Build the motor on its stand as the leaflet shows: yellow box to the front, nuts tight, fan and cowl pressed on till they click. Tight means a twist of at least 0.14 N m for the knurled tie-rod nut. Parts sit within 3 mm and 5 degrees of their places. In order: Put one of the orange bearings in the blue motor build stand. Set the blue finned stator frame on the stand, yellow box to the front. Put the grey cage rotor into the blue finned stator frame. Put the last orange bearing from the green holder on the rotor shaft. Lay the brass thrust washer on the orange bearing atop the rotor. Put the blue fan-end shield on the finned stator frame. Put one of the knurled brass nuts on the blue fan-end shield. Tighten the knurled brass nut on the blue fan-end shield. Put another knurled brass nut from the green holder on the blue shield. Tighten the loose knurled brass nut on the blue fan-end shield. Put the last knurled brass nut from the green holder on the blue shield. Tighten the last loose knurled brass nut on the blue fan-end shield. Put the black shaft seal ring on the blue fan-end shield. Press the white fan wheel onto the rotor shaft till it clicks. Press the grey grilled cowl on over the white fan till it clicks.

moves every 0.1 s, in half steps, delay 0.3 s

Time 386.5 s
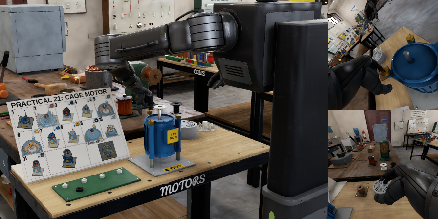C516 R550603687432571482474500597035t513515604i520563605m505563605r492534556l482533550e656555649 L480620651500600500431500428023t512484604i512433606m506464562r492466555l482467550e458550567

L506498474i502509499
L500500475i502511499
L497500476i502513499e494494491
L492500481i502515499
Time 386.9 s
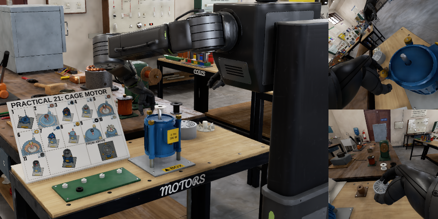C516 R550603687432571482474500597035t513515604i520563605m505563605r492534556l482533550e656555649 L482620649500600500431500428024t512484604i511430605m506464562r492466555l482467550e457549565

L488500484i501516498
L486500491i500516498
L485500497i500511498
L487500505i499504499
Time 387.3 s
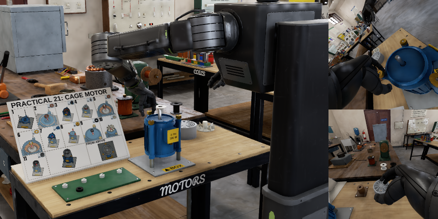C516 R550603687432571482474500597035t513515604i520563605m505563605r492534556l482533550e656555649 L482620646500600500430499428020t512484604i514437605m506464562r492466555l482467550e456548563

L490500509i499494501
L492498510i499491502
L493498512i498488502
L494500518i498486502
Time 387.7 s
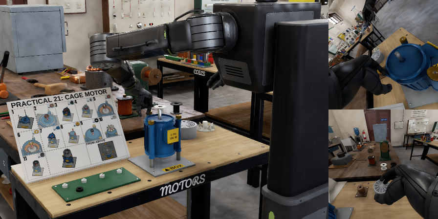C516 R550603687432571482474500597035t513515604i520563605m505563605r492534556l482533550e656555649 L479620646500600499431499428015t512484604i514448603m506464562r492466555l482467550e456548563

L496500519i497485502
L503500520i497483502
L508502517i497481501
L511502514i498481501
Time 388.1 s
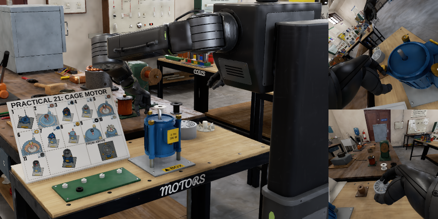C516 R549603686432571482474500597035t513515604i520563605m505563605r492534556l482533550e656555649 L478620648500600500431500428016t512484604i514447604m506464562r492466555l482467550e457549565

L516502509i499484500
L513498503
L509498496i501506500
L508498492i501510500
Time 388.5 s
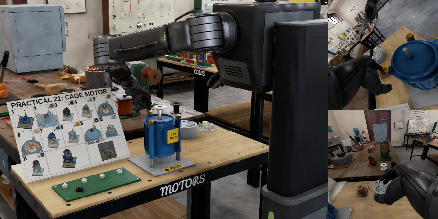C516 R550603687432571482474500597035t513515604i520563605m505563605r492534556l482533550e656555649 L479620652500600499431500428025t512484604i511428605m506464562r492466555l482467550e458550567

L507500488i501509500
L509498486i501505500
L509498486i501506500
L507498486i502507500
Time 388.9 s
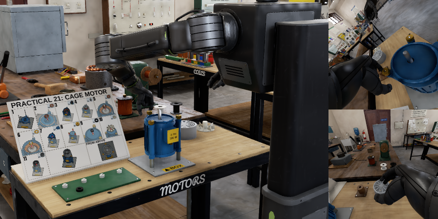C516 R550603687432571482474500597035t513515604i520563605m505563605r492534556l482533550e656555649 L480620651500600500431499428023t512484604i511433605m506464562r492466555l482467550e458550567

Li502509500
Li503510499
Li503512499
Li503513499
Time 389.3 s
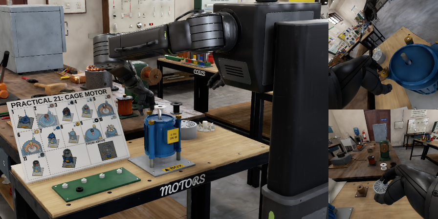C516 R550603687432571482474500597035t513515604i520563605m505563605r492534556l482533550e656555649 L482620650499600500431499428024t512484604i511431606m506464562r492466555l482467550e457549566

Li502514498
L498500492i502515498
Li502516498
hold
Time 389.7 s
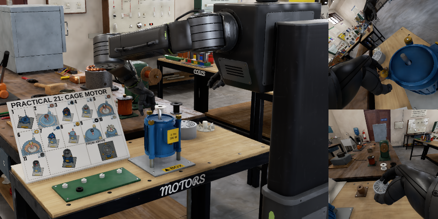C516 R550603687432571482474500597035t513515604i520563605m505563605r492534556l482533550e656555649 L482620650500600500431499428023t512484604i512432606m506464562r492466555l482467550e457549566

L498500490i502517497
L499500486i502518497
L499500480
L498500476i502519497
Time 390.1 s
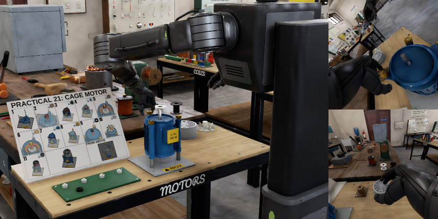C516 R550603687432571482474500597035t513515604i520563605m505563605r492534556l482533550e656555649 L482620650500600500431500428023t512484604i513433606m506464562r492466555l482467550e457549566

L494500475i502520496
L489500478i501521496
L486500485
L486500493i500507498
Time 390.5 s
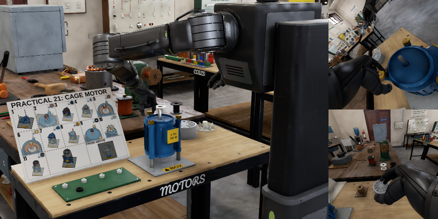C516 R550603687432571482474500597035t513515604i520563605m505563605r492534556l482533550e656555649 L483620648500600500430500428021t512484604i514436606m506464562r492466555l482467550e456549564

L491500498i498490502
L492498500i498485503
L492498502
L492498508i499489502
